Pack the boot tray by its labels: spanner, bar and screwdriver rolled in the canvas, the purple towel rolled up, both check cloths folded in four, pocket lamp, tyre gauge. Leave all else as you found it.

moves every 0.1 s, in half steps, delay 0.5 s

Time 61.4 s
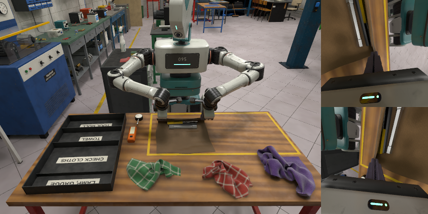C533 R500669482500583555498555417002e440609491 L556669481501583556501444583002e618602486

R498500499
hold
hold
hold
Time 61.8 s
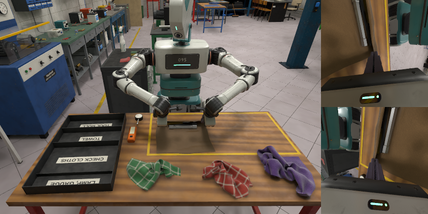C533 R500671479501577564497564423002e446609488 L556671477500576565501435576002e612606484

R499504496504500501500 L502504494504502499500
R497506491506498502500e522502492 L501506490506502500500
R496510486508498501500e528500491 L500510487507502498500
R499510485508500501500e533500490 L499510485507500498500
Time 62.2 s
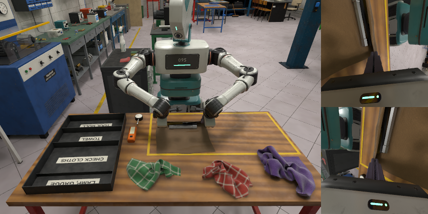C533 R500671479501577564498564423002e446608488 L556671477501576565501435576002e611607484

R498508487508500501500e530500493 L500508487509500499500
R499506491506500500500e523500495 L501508490506502500500
R500502494
hold
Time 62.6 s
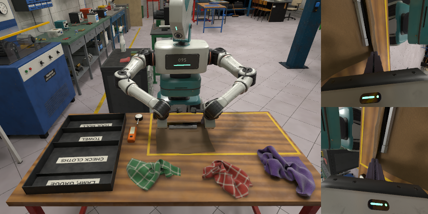C533 R499672478500575566498566425002e448609487 L556672476501574567501433574002e609608483

hold
hold
R498500499500498500514 L500500500500500500515
L500500500500500500514
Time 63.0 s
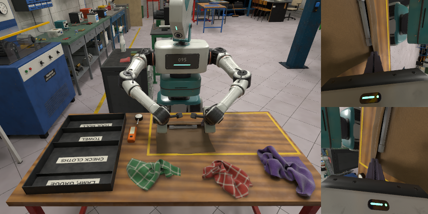C533 R499673475501571570498570429002e454609486 L556674474501571571501429571002e603611482

hold
hold
hold
R502500501
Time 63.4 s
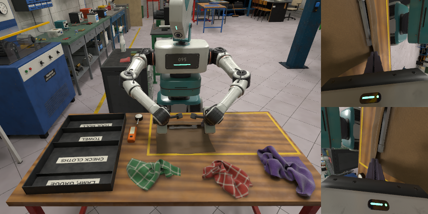C533 R499673474501571571498571429002e455609486 L556674473502571571501429570002e602611482

hold
L500500500
hold
hold
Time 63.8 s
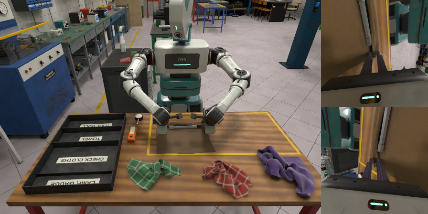C533 R499673474500571571498571429016e455609486 L556674473501571571501429571016e602611482

R501494492496502499505 L501494492497500501505
R499488483494502498504 L501488484493498502504
R499482477492502497500 L501482477491498501500
R503480473490502499506 L501480473489498501506
R504482476488504498500 L499480477489498503500
R503484484487504496508 L499482483488498504508
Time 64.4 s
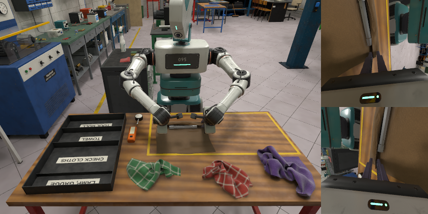C533 R499673474500571571498571429016e455609486 L556674473502571571501429571016e602611482

R503486492485502495500 L497486491485498506500
R503488497482502496510 L495488496482496504507
R504490501479502495500 L495488503479496506500
R505490504477502492507 L494488504478498508506
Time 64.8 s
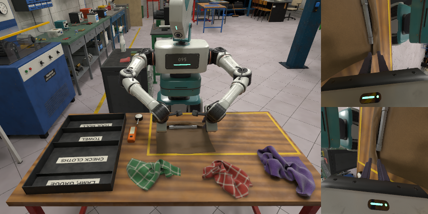C533 R500670469503575566498566425020e455606485 L556670468500576565501435576021e603607482

R509490505475504492500 L492490506476498509500
R511490506473504491507 L491492508473496510507
R510490508472504490500 L489492509472496509500
R510492508471504492507 L489492509472498509507e549476525
